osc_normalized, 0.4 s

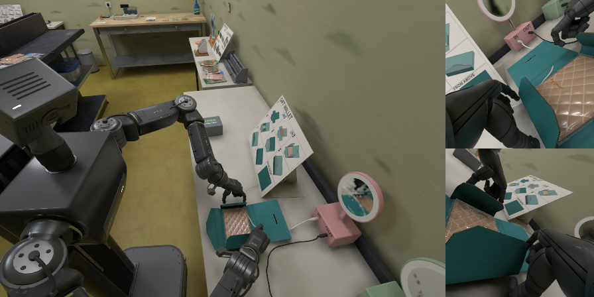R 564 -61 24, 20 28 -94, 56 76 34, 32, tips 13 8 91, 13 70 91, 5 36 63, -8 34 55, -18 33 50. L 507 109 25, 3 -13 -99, -100 -2 -2, 47, tips 12 2 104, 13 -80 105, 5 -36 62, -8 -33 56, -18 -33 50. Base. Camera 429 -382 759, 5 74 -67, 100 -6 0

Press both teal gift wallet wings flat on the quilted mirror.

[0.014, -0.062, 0.106, 0.011, -0.005, 0.157, 0.22, 0.000, 0.008, 0.001, 0.000, 0.000, 0.000, 0.000, 0.000, 0.000, 0.000, 0.000, 0.000, 0.000, 0.000, 0.000, -0.042, -0.009, 0.090, 0.141, -0.200, -0.348, -0.18, 0.000, 0.000, 0.000, 0.000, 0.000, 0.000, 0.000, 0.000, 0.000, 0.000, 0.000, 0.000, 0.000, 0.000, 0.000, 0.000, 0.000, 0.000]
